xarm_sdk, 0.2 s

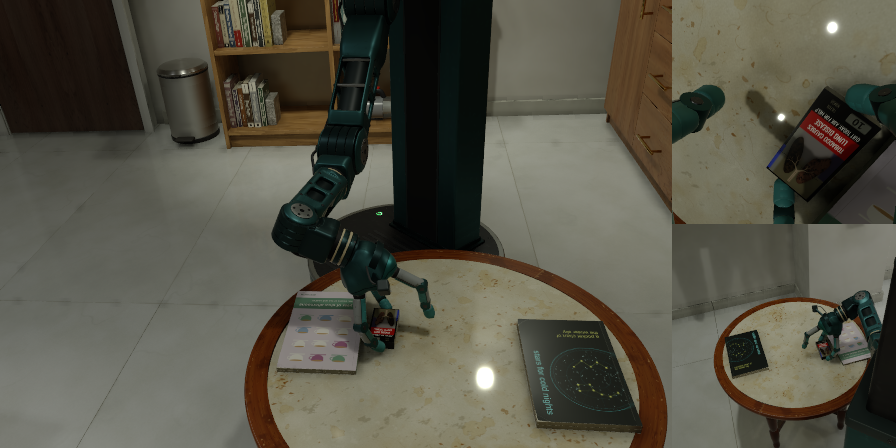R 401 411 488, -28 32 -91, 60 -68 -42, 98, tips 0 -56 153, 50 29 152, -50 29 152. Camera 938 1012 1171, -50 -70 -52, -79 61 -7
arm.set_servo_cartesian([400.6, 411.3, 488.2, -155.1, 0.1, 41.1])
arm.set_gripper_position(564)
arm.move_thumb(0.0, -56.3, 152.7)
arm.move_index(50.2, 29.0, 152.2)
arm.move_middle(-50.0, 28.9, 152.4)

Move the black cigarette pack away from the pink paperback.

arm.set_servo_cartesian([400.6, 411.4, 487.1, -155.0, 0.2, 41.0])
arm.set_gripper_position(478)
arm.move_thumb(0.0, -56.6, 152.7)
arm.move_index(46.3, 26.6, 152.4)
arm.move_middle(-46.0, 26.5, 152.5)
